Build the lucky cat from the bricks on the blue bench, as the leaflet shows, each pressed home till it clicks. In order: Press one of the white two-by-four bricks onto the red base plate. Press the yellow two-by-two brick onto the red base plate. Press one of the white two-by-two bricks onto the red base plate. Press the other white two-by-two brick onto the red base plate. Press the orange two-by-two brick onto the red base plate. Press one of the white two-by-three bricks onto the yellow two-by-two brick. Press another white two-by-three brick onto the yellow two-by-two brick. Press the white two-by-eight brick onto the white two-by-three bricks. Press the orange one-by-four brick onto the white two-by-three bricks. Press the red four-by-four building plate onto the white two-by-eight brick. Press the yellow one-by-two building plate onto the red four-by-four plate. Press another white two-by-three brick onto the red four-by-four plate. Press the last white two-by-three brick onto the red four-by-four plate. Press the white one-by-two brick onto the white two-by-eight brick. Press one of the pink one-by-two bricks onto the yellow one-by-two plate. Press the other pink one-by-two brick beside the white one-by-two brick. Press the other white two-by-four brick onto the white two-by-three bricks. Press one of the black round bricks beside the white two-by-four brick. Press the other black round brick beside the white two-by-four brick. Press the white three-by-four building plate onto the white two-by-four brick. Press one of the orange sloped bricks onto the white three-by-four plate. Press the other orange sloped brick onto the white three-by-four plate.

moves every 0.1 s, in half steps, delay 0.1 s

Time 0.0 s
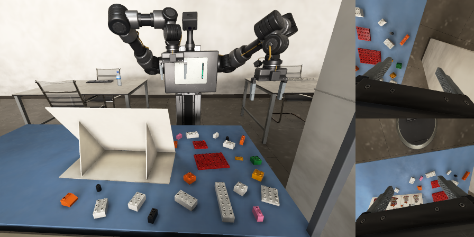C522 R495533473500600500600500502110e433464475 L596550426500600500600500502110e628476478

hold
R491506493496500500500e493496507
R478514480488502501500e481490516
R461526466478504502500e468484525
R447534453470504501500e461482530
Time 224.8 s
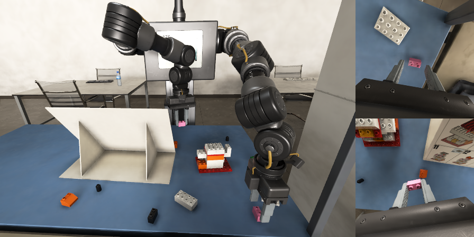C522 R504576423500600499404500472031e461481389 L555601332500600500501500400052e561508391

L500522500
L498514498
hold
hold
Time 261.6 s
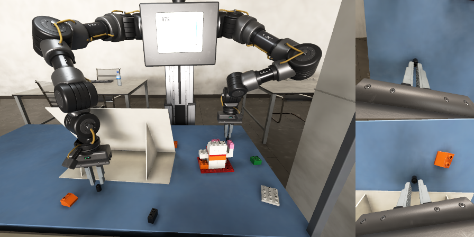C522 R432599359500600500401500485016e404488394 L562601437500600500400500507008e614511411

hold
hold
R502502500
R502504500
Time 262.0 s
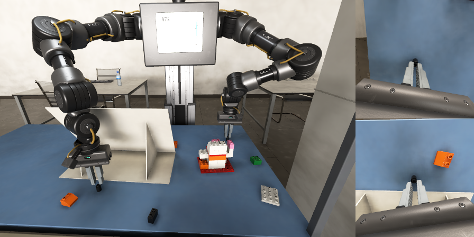C522 R432599359500600500401500485013e404488394 L562601437500600500400500507008e614511411

hold
R500504502
R498506500
R498506500
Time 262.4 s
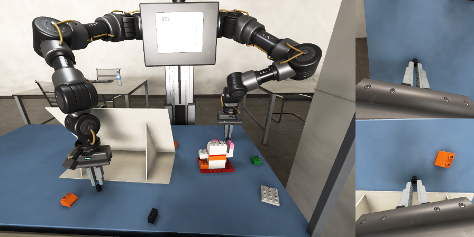C522 R432600359500600500401500484013e404489394 L562601437500600500400500507008e614511411

R500506500
R502506500
R500506500
R500500500
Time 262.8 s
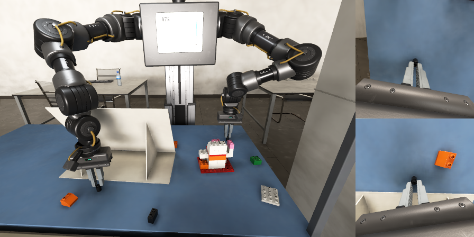C522 R432601359500600500401500484013e404489394 L562601437500600500400500507008e614511411

hold
hold
hold
hold
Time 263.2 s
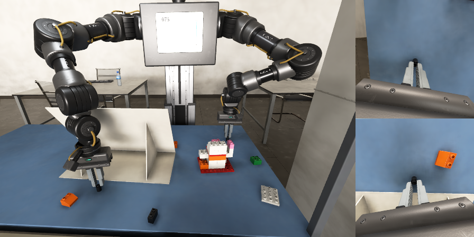C522 R432601359500600500401500484013e404489395 L562601437500600500400500507008e614511411

hold
R500500500500500500496
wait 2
R500500500500500500497
hold
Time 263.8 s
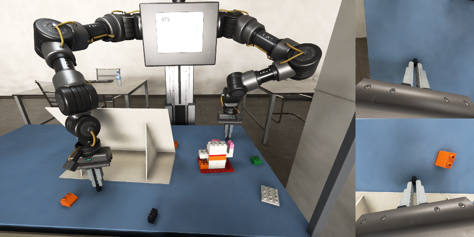C522 R432601359500600500401500484008e404489395 L562601437500600500400500507008e614511411

hold
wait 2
R500480496 L500478498
R503460492 L499456494500502500500
R520448478500498500500 L492440477500508500500
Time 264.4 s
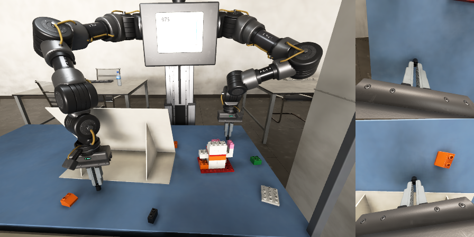C522 R432597358500600499401500485008e403486394 L562597437500600500400500508008e614507409

R539446466500496500500 L484436459500516500500
R554446454500496500500 L479432446500524500500e469416453
R560452452500494500500 L476434442500526500500e467404455
R569460463500492502500 L474434440500526500500e475408466
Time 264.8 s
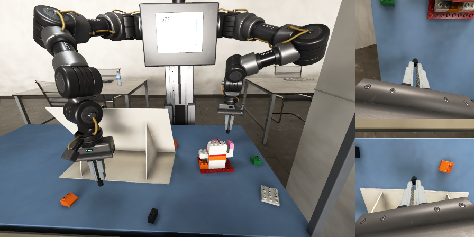C522 R441588351500600499402500482008e409482391 L559585428500600500402500520008e610496402

R578466476500492502500 L474438438500526500500
R585472484500492500500 L471454434500530500500
R585472484500492500500 L471470429500534500500
R585474482500490500500 L466480425502534500500
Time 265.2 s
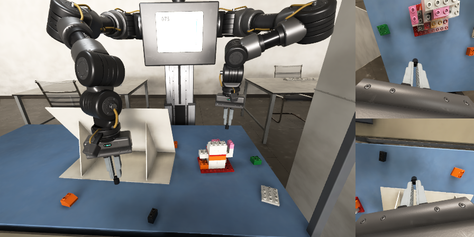C522 R457581346500600500403500476008e424478388 L553573415500600500408500540008e606480397

R585474482500490500500 L464482425500534500500
R583474486500490500500 L465484427500534500500
R583474490500490500500 L469486429500530500500
R586472496500488500500 L476500444500522500500
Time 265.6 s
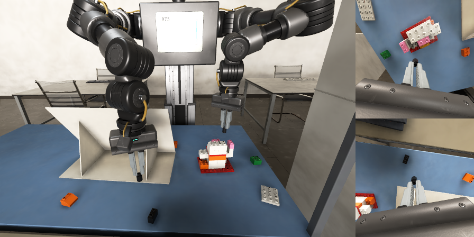C522 R475575343500600500405500469008e440477386 L546570399500600501421500562008e601475395

R582472500500488500500 L484512459498512500500
R566478499498490500500 L492512479
R544486500498494500500
R522494500500496500500
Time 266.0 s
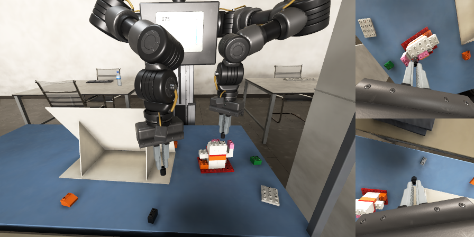C522 R491570342500600499408499462008e455475388 L544571391500600500426500568008e597475393

hold
hold
hold
hold
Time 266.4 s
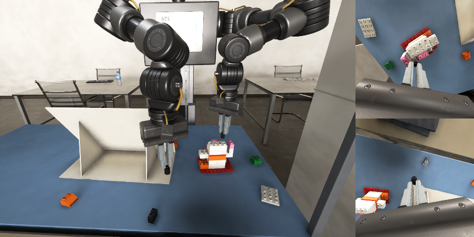C522 R492570342500600500408500461008e459475388 L543571391500600500426500568008e597475394

L500502504
L501504506
L500506504
L500510502
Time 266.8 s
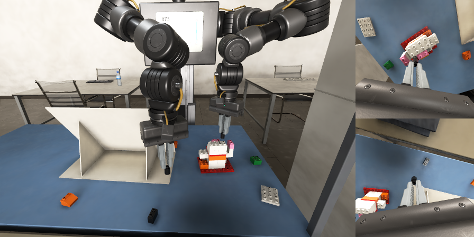C522 R492570342500600500408500461008e459475388 L543572392500600500426500568008e597476394

L500512500
L498512500e496502498
L498512500
L500512500
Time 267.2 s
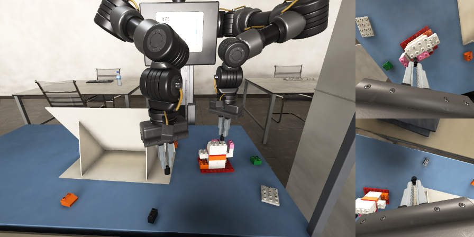C522 R492570342500600500408500461008e458475388 L543575392500600500426500568008e597477393

L500510500
L500512500
L500510500
L500506500
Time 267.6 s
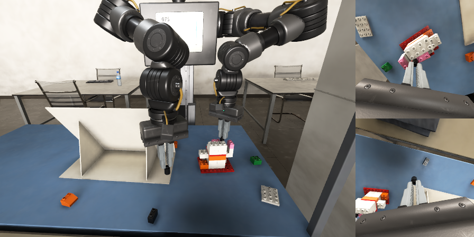C522 R492570342500600500408500461008e458475388 L543577392500600500426500568008e596478393

hold
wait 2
L498502500
hold
L498504500
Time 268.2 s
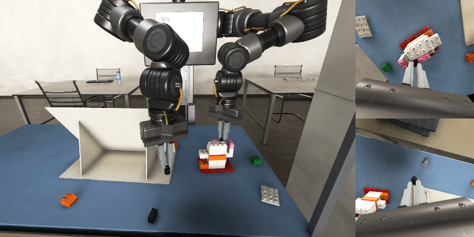C522 R492570342500600500408500461008e458475388 L543577392500600500426500568008e596479393

hold
L500502500
hold
hold
hold
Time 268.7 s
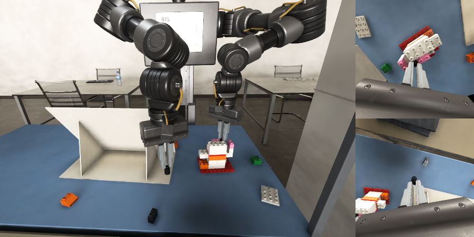C522 R492570342500600500408500461008e458475388 L543578392500600500426500568008e596480393

L500504500
L500506500
L500508500
hold
hold
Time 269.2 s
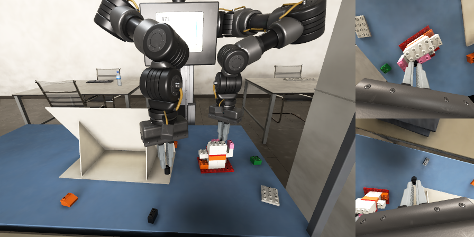C522 R492570342500600500408500461008e458475388 L543579392500600500426500568008e596480394

L500504500
hold
hold
L500500500500500500505
L502502500
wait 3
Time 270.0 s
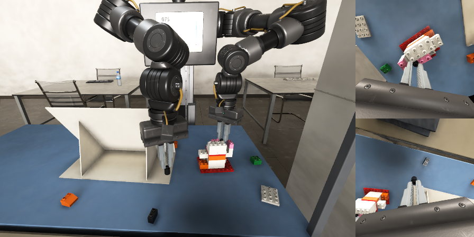C522 R492570342500600500408500461008e458475388 L543579392500600500426500568013e596480394

L500500500
L500494500
L500484502
L500472502
L500468502
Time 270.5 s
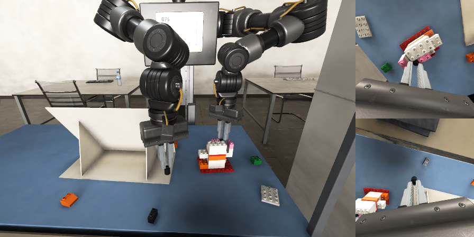C522 R492570342500600500408500461008e458475388 L543576392500600500426500568013e597478393

L500478500
hold
hold
hold
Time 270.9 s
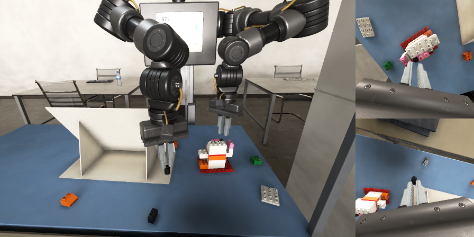C522 R492570342500600500408500461008e458475388 L543573392500600500426500568013e597476393

L515498490500498500540
L532494479500494500540
L551492465500492502540
L562492456502490502540
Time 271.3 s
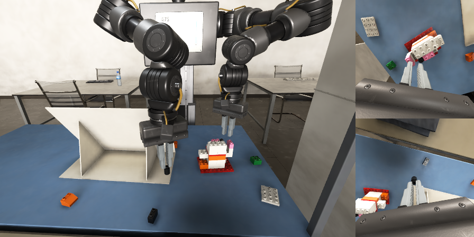C522 R492570342500600500408500461008e458475388 L548572389500600500425500566013e600475394

L563498448502486500540
R502498502 L555506444500486500540
R517498508500496500500 L542520440498484500540
R536496519500492500500 L532532437500484498540
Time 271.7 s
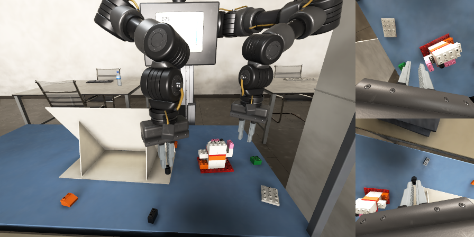C522 R494570343500600500408500460008e459475388 L561574376499600501418499557035e610475398

R557494529500488500500 L530538435500484498534
R570492537500486500500 L532542433498484500500
R575492545502484498500 L532540433498484500500
R571494549502484498500 L530540437500484500500
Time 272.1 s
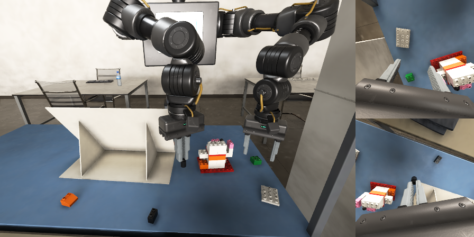C522 R505568349500600500412500452008e465474390 L567581364499600501412499548069e607479398

R554498561500484500500 L520546440498488500500
R542500574500482500500 L511552445498492500500
R536502577500482500500 L504546457498494498500
R538502579502482500500 L499532472
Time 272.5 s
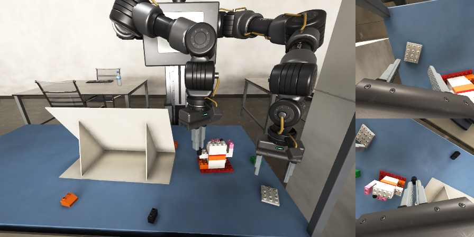C522 R518568365500600500420500440008e468472391 L571592351499600501408499540069e597489395

R540502582502482500500 L499516486
R540502582500482500500
R538506581500482500500 L502500500
R534510577500484500500
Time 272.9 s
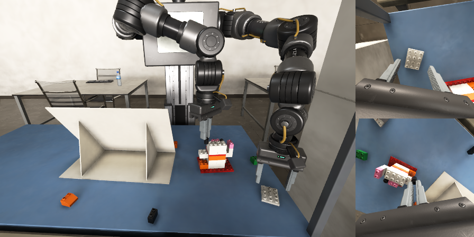C522 R526569382500600500428500430008e472472392 L571594349500600500408500540069e594491395

R524514558500488500500
R514518539502492500500
R506512520
hold
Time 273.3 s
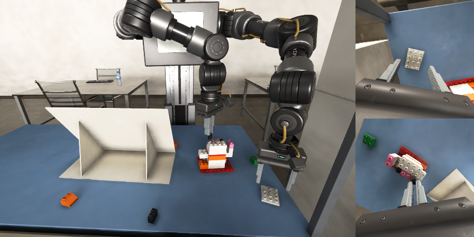C522 R529572391500600500433500426008e475474394 L571594349500600500408500540069e594491395

R500500500
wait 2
R496502504
R495504509498500500500
R497506506
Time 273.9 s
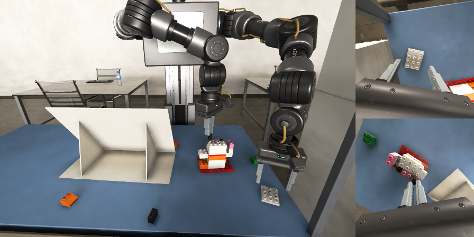C522 R529572392500600501433500426008e475474393 L571594349500600500408500540069e594491395

R498508502
R500510502
R500512502
R500512500
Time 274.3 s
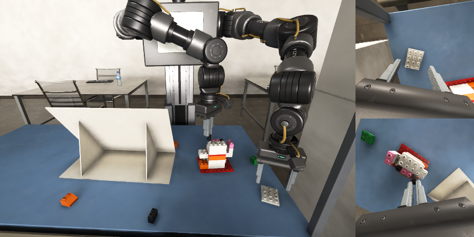C522 R529574393500600500433500426008e475476394 L571594349500600500408500540069e594491395

R500512500
R500512500
R500510500
R500506500
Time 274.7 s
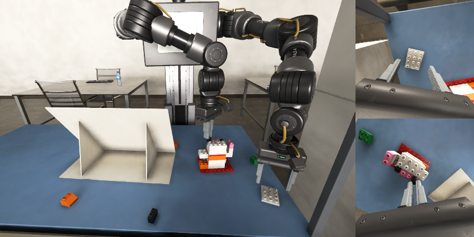C522 R529577393500600500433500426008e476478394 L571594349500600500408500540069e594491395

hold
hold
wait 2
R500500498
hold
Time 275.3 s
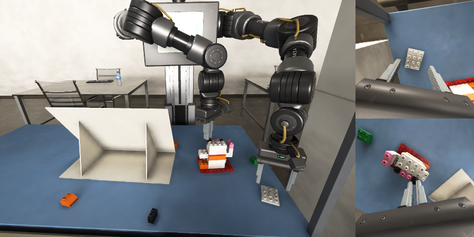C522 R529577392500600500433500426008e476478394 L571594349500600500408500540069e594491395

hold
R500500500
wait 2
R500500500
R500502498
R500504498
R500506500
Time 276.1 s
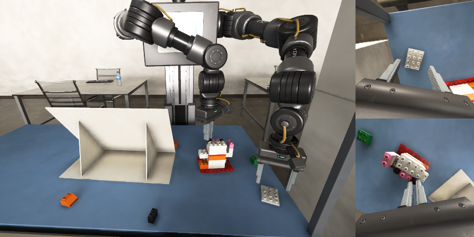C522 R529578392500600500433500426008e476478394 L571594349500600500408500540069e594491395

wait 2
R500502500
R500504500
R500506500
R500506500
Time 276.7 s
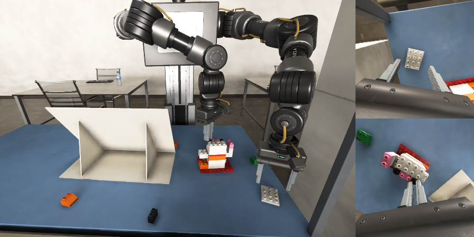C522 R529578392500600500433500426008e476479394 L571594349500600500408500540069e594491395

hold
R500504500
R500506500
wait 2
R500500500500500500505
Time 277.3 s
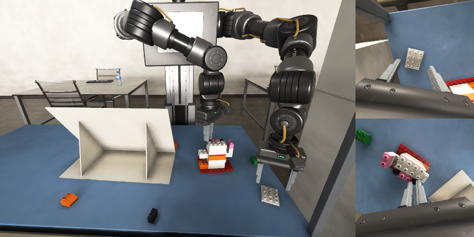C522 R529579392500600500433500426008e476479394 L571594349500600500408500540069e594491395

R500502500
hold
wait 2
R500500502
R500494500
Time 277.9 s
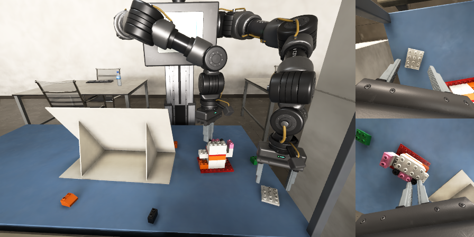C522 R529579392500600499433500426013e476479394 L571594349500600500408500540069e594491395

R500486500
R498474500
R498468502
R498478500
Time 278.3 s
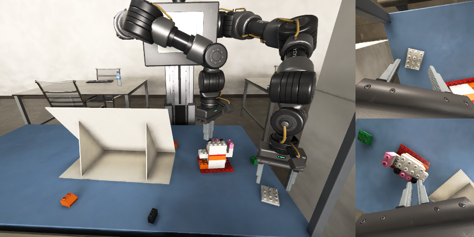C522 R529576392500600500433500426013e475477394 L571594349500600500408500540069e594491395

R500492500
hold
R500500500
R498500498500500500540 L500502500
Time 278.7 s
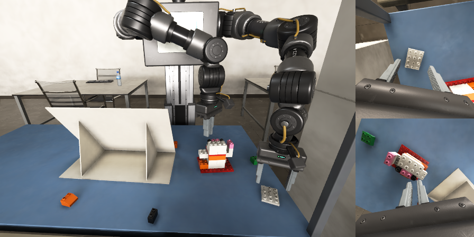C522 R529573392500600500433500426013e475475394 L571594349500600500408500540069e594491395

R494498480500500500540 L500518502
R488494459500500500540 L500536504
R480490436500500500532 L500546502
R474486416 L502544500
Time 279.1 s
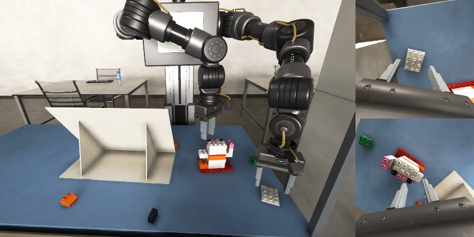C522 R526572384500600500433500426053e473474393 L572601349500600500408500540069e592495395

R473486410 L502528500
R471488412 L500510502
R464496419500496500500
R454504422500494500500
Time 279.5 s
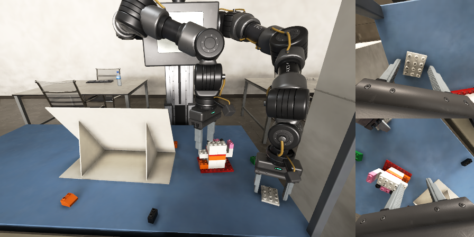C522 R521570367500600500433500426056e472473392 L572604349500600500408500540069e590498396

R450508421500492500500
R448508421500492500500
R450512421500492500500
R449514427498492500500e525546514
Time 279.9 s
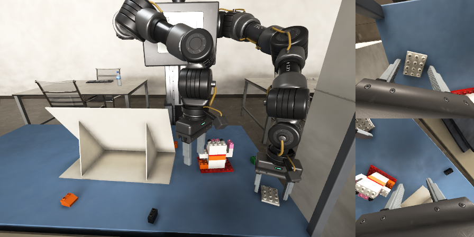C522 R509572348500600501438501421056e473477393 L572604349500600500408500540069e590498396

R437512452498490500500e481526496
R419514478498488500500e431502477
R406516489498486500500e407494471
R405518493500486500500e409494477
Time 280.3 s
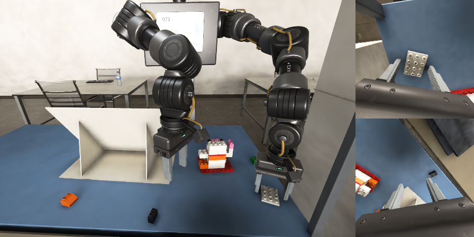C522 R496575341500600500444500417056e468481391 L572604349500600500408500540069e590498396

R407520497500486500500e414496480
R411518497500486500500
R413516499500486500500
R412518503500488500500e421508496
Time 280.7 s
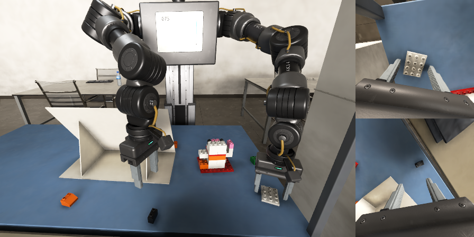C522 R475579340500600500455500411056e446479387 L572604349500600500408500540069e590498396

R408518503500490500500e418508502
R406520507500490500500
R406516509500490500500
R408510509500492500500
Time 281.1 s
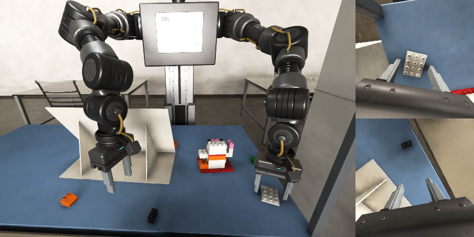C522 R455583341500600500462500408056e429480387 L572604349500600500408500540069e590498396

R406512509500492500500e427510513
R406516507500490500500e433516515
R404520507500490500500
R408520507500492500500
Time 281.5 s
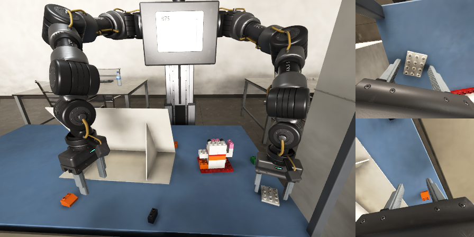C522 R435587343500600500468500405056e414482390 L572604349500600500408500540069e590498396

R413520511500492500500e444520520
R417522514500492500500
R431520513
R453514509500498500500
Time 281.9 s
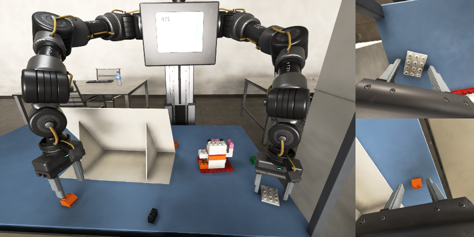C522 R418591345500600500473500404056e404485394 L572604349500600500408500540069e590498396

R475508507
hold
hold
hold
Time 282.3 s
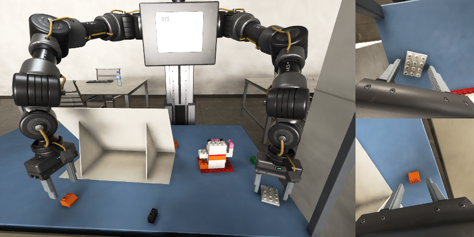C522 R415592346500600500473500404056e402486395 L572604349500600500408500540069e590498396

R500508502 L500502500
R498520502 L500504500
R498530504500498500500 L500506500
R500534504
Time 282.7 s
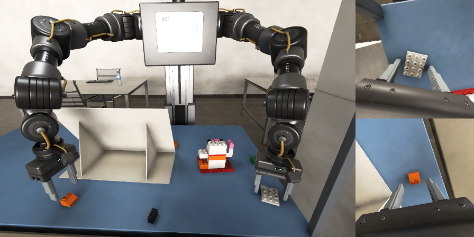C522 R414595346500600500473500404056e403487395 L572605349500600500408500540069e590498396

R500538502 L500504502
R498538502 L500504502
R498530502500500502500 L500504500
R498520500 L500504500
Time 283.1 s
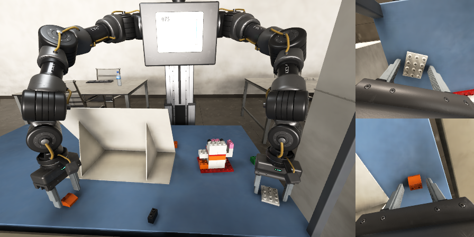C522 R414603347500600500474500403056e407495395 L572606349500600500408500540069e589499396

R500510500
hold
hold
hold
R500500500500500500460 L500500500500498500460
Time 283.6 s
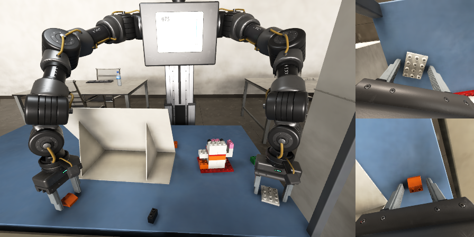C522 R414604347499600500474500403056e408496395 L572606349500600500408500540069e589500396

R500500500500500500460 L500500500500498500460
R500500500500500500460 L500500500500500500460
R500500500500500500460 L500498500500500500460
L500498500500500500490
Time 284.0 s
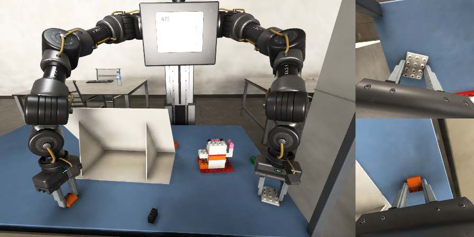C522 R414604346499600500474500403031e408496395 L572606349500600500408500539047e589500396

L500500500500500500490
L500500500500500500490
hold
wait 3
R500478500 L500480502
